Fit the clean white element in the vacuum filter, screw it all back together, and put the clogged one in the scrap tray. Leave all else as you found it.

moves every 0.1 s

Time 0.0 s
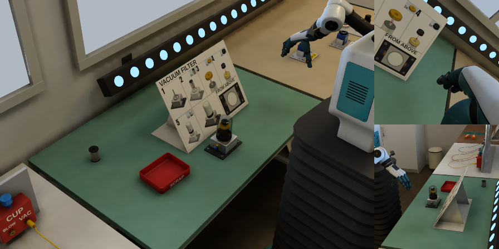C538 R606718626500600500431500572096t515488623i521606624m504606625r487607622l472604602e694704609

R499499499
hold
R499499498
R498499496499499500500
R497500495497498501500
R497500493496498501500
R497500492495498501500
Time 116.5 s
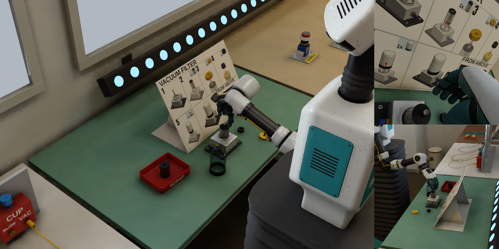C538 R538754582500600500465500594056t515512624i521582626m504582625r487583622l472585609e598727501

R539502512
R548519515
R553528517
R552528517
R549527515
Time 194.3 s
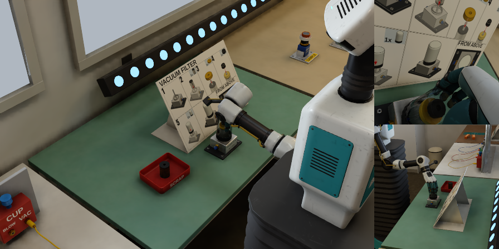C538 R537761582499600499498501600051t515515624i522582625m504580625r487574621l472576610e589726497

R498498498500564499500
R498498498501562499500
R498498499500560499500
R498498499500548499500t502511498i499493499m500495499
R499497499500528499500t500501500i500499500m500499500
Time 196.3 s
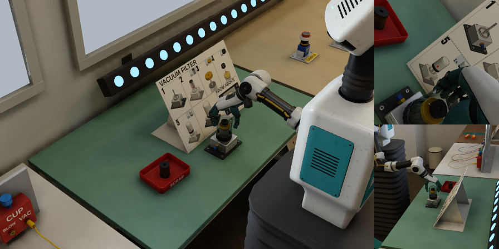C538 R537762582501600501401501516061t515509624i521585625m504585626r487585621l472588610e610721518

R499497500499449500500
R499497500499455501500
R500497500499466501500t500510500i500490500m500489500r500490500l501491500
R500497499499481500500t500505500i500497500m500499500r500494500l501494500
R500497498499493500500t500503500i500497500m500497500r500497500l500499499
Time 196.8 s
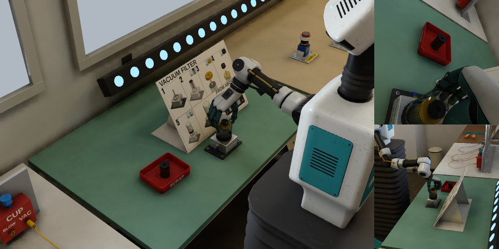C538 R537761582500600500414500450053t516513625i521581626m504580626r487579621l473581610e598711530

R501498498500498500500t499504500i500498500m500499500r500496500l500496499
R501498499t500512499i499493499m500495499
Rt501520497i499489499m500494499l500495500
Rt501520497i499489499m500493499
R500498499500505500500t502527494i500485498m500491498
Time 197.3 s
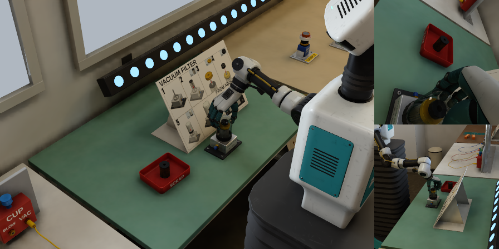C538 R537761582500600500415500448051t515515624i521581625m504580626r487575622l473577609e597710530

R500498499500516500500t502529493i500483497
R500498498500529500500t502531492i499481497m500488497r500498500l500498500
R500498498500542500500
R500498498500550500500
R500498498500554500500
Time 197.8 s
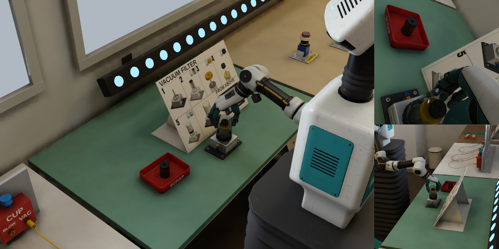C538 R537762582500600500400500501049t516516624i521581625m504580625r487573622l473575609e609718521

R499498498501554500500
R499498498501547500500
R499498498500539500500
R499498499500533499500
R500498499500532499500
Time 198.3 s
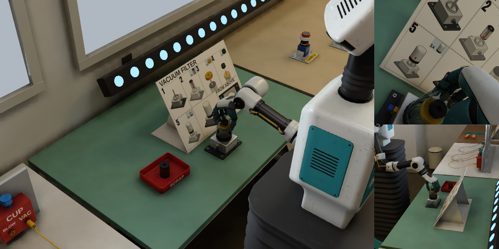C538 R537762582499600500431500572049t515516624i521581625m504580625r487573622l473575609e605727505

R500498499500533499500
R500498499500535499500
R500498499500536499500
R500498499501536499500
R501498499501529499500
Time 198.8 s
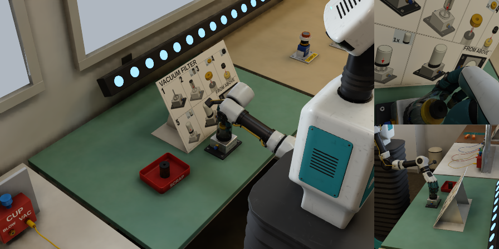C538 R536762582499600500484500599049t511516624i522580625m505581625r487573622l473575609e592727497

R501498499500497500500t508531492m500486497
Rr501496499
hold
Ri499481497m500488498r500496499
Rt502531492r500499500
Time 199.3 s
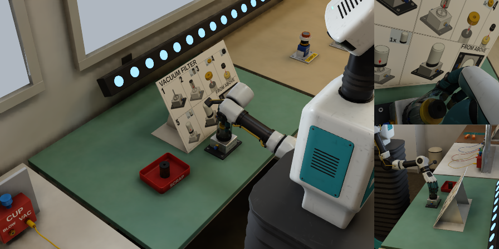C538 R537762582499600500482500598049t516515624i521580625m504580625r488570621l473575609e593727498

Rt502527494i499484497m500490498r500500501
Rt501511498i500493499m500496499r501500500
Rt500499500i500501500m501500500r500501500l500501500
Rt500497500i500503500m501503500r500503499l500503500
Rt500496500i500505500m500505500r500505500l500505500
Rt500493500i500506500m500506500r500512500l501507500
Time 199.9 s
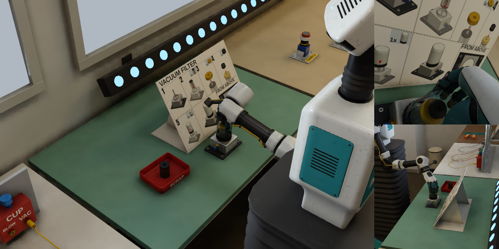C538 R536762582499600500482500598057t516512624i521584625m504584626r488575621l473579609e593727498

Rt500496500i500503500m500503500
Rt499498500i500498500m500499500l500505500
R500498499t499497500i500501500m500502500r500507500l499507500
R500491499t499491500i500508500m500509500r500512501l499512497
R500482499
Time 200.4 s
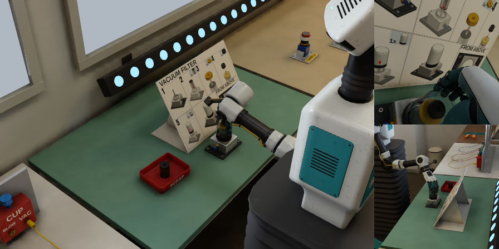C538 R536760582499600500482500598072t515503624i521591626m504591626r488591622l472592608e593727498

R500471499
R500463497
R502458492500496500500
R504459485500490500500
R508462476500484499500
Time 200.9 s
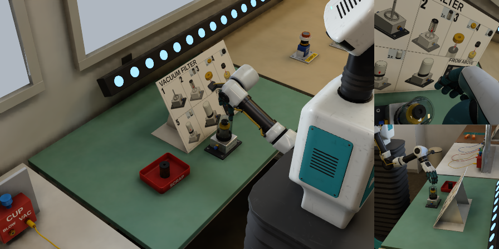C538 R537741578499600500473500596080t515499624i521594625m504595626r488595622l473592608e591726499

R510465469500479499500
R509473471500480499500
R507481479500485500500
R503489489500492500500
R501496496
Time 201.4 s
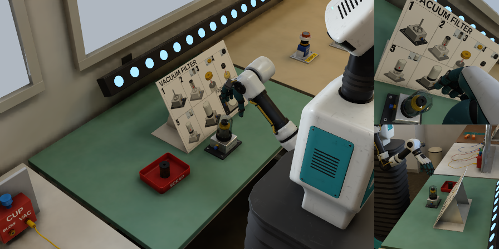C538 R541731568500600501450499586080t515499624i521594625m504595626r488595622l473592608e596728497

hold
hold
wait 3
R499498498
hold
R499499499
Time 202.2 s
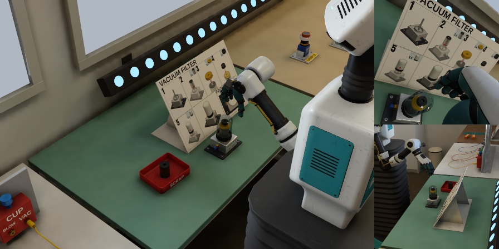C538 R541731567500600500450500586080t515499624i521594625m504595626r488595622l473592608e596728497

R499499499
hold
hold
hold
hold
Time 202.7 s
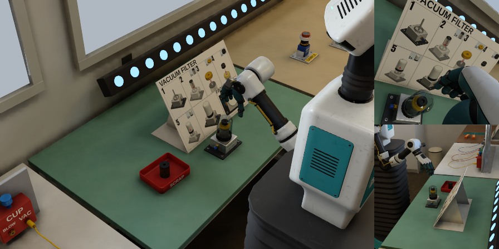C538 R541731567500600500450500586080t515499624i521594625m504595626r488595622l473592608e596728497

hold
hold
hold
hold
hold
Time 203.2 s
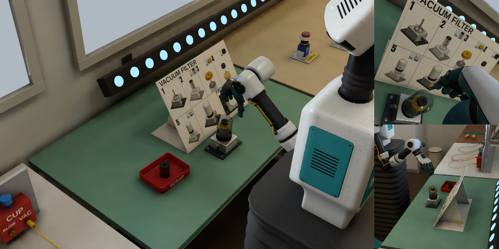C538 R541731567500600500450500586080t515499624i521594625m504595626r488595622l473592608e596728497

done
